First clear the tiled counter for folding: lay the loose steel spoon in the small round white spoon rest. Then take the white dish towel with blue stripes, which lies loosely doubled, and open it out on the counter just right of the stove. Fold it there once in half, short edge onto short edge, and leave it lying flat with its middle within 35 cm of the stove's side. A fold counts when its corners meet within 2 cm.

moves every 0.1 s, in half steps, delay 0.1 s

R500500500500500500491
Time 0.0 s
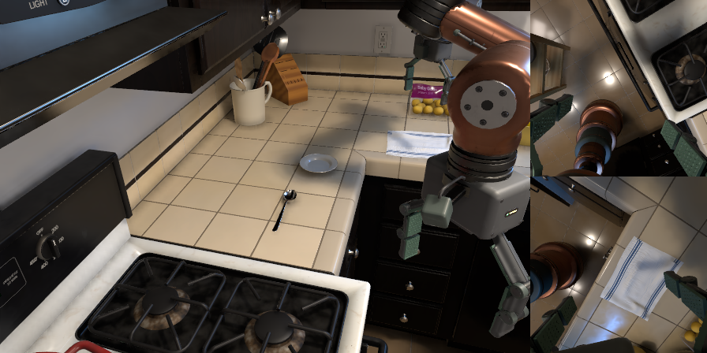C531 R616629566500600500455500589138e583548485 L555609351500600500455500589138e639558321

R482506487500494500500
R450516469500486500480
R413528445500474500500
R387538429500468500480
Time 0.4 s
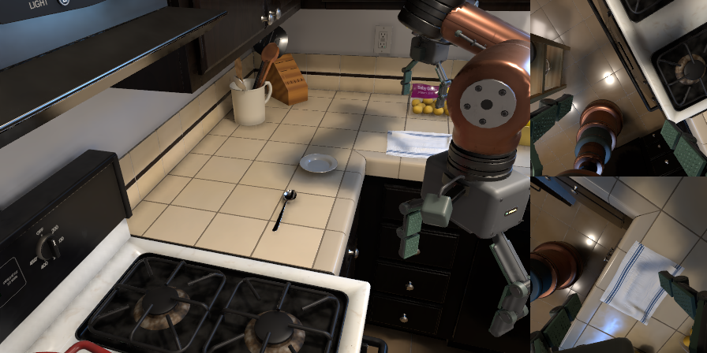C531 R612631564500600500451500587122e582548482 L555609352500600500455500589138e639558322

R374542420500464500500
R370544419500462500482
R370544419500462500500 L502498500
R368546419500462502480
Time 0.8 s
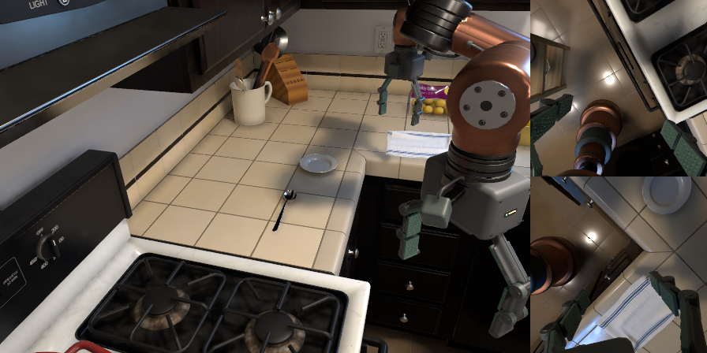C531 R591638551501600500433501575099e579551466 L555610351500600500454500589138e639558322

R368544419500462502500
R368544417500462502484
R368544419500462502500e500522441
R368546419500462502480
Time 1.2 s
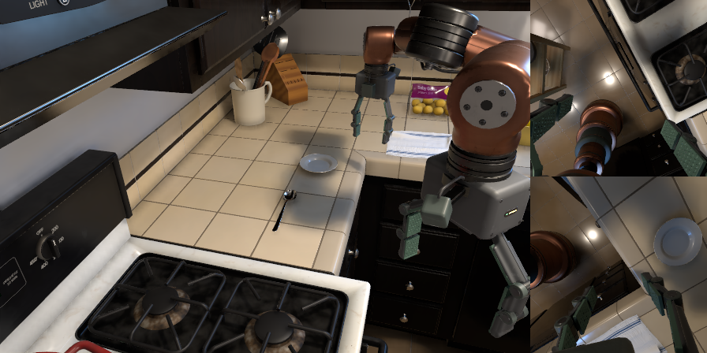C531 R568646537501600500418501558076e578555452 L555610351500600500455500589138e639558322

R368546419500462502500
R368546419500460502484
R368546419500460502500
R368548419498460502486
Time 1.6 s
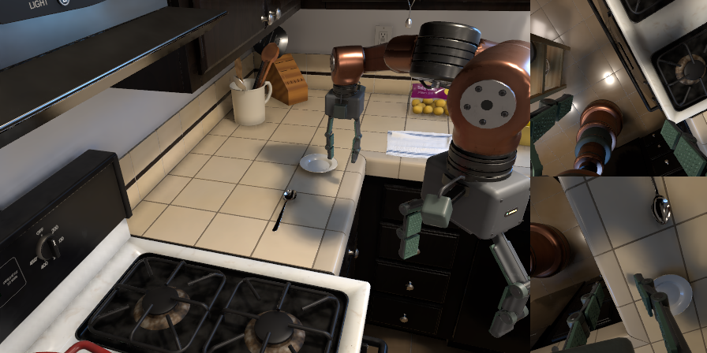C531 R546654524501600501407501538052e578561444 L555609351500600500455500589138e639558322

R372548421498468502500
R379548426500478502495
R385548429
R388548432499496504496
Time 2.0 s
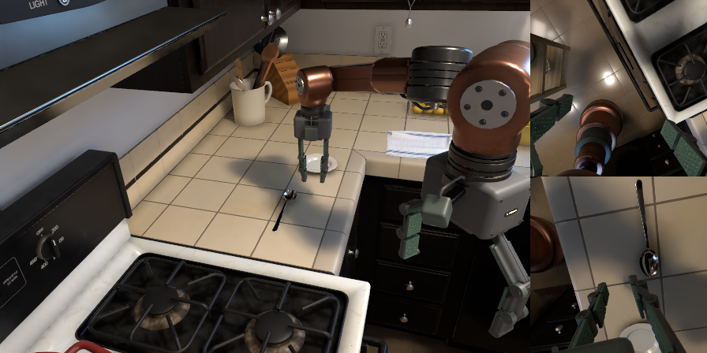C531 R524662510501600500402501521037e576570442 L555610351500600500454500589138e639558322

R398546437
R409542447
R435530462
R464516481
